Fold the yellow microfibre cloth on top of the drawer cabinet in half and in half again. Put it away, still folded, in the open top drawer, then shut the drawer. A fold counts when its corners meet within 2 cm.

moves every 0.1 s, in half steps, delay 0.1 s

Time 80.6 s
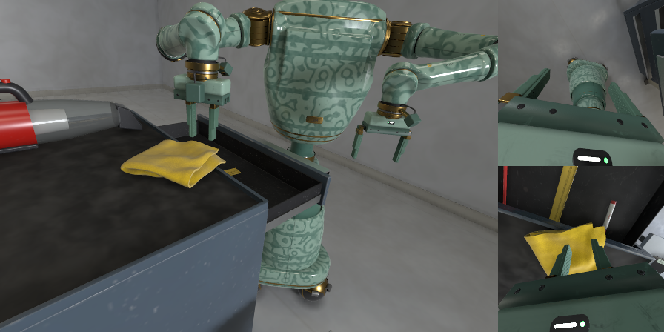C527 R479556391500600499596500471038e447511456 L599575422500600500400500506110e668499431

R502498501500500500500
hold
hold
hold
R502498504498486509495
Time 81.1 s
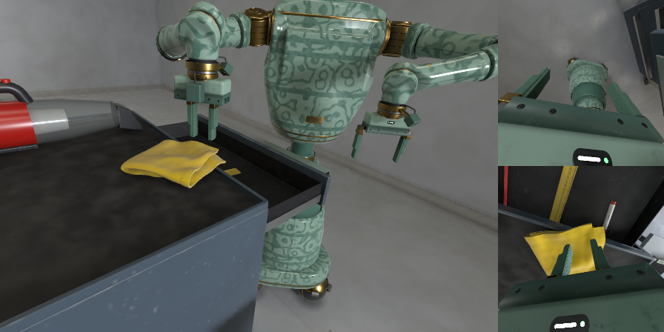C527 R479556391500600500596500471035e448511456 L599575422500600500400500506110e668499431

R503498508496472517500
R505496512495460524500
R508496515493452529500
R510494516492448530500
R508494515492448530500
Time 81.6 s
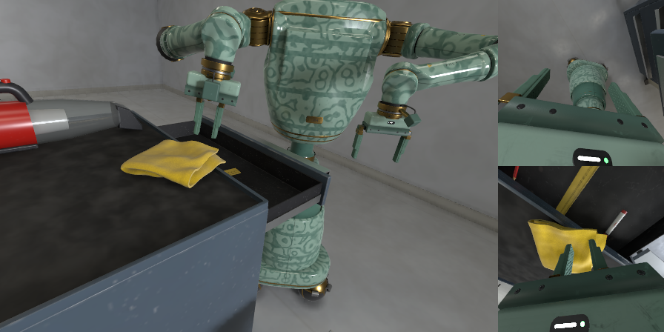C527 R481555393482598492598518502030e448511456 L599575422500600500400500506110e668499431

R508494515492448533497
R509494514492448533500
R512494513494448532500
R512494513494448532500e498520511
R509496511488450532500
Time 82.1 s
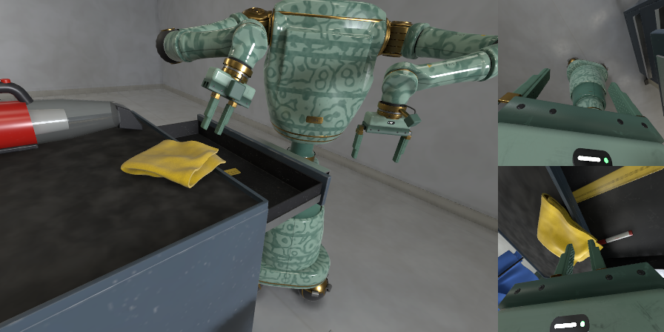C527 R483554397463589472577546544027e447512457 L599575422500600500400500506110e668499431

R508500509481454531500
R506510508472458529500
R505516507464462527500
R502516507458464527500
R502516507456466526500
